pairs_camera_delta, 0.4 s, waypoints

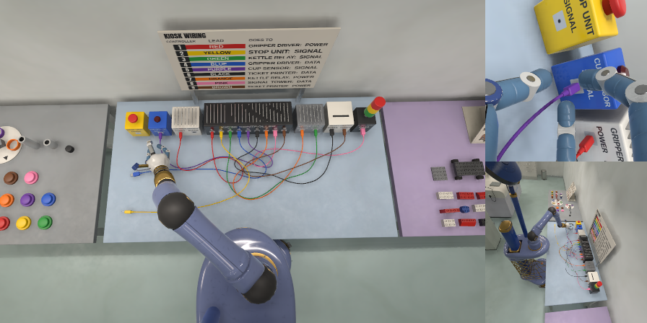R -379 -61 1233, -40 -64 65, 66 -70 -28, 29, tips 0 -23 146, 19 11 146, -20 12 146. Base. Camera 1264, 0 -26 -97

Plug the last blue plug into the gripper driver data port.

position x=-13 y=+36 z=-7 rotation rx=-2.6 ry=-4.6 rz=-25.2 grip=+3 thumb thumb_x=+0 thumb_y=-1 thumb_z=+1 index index_x=+1 index_y=+1 index_z=+1 middle middle_x=+0 middle_y=+0 middle_z=+0 | base forward=+0 left=+0 turn_left=+0.0
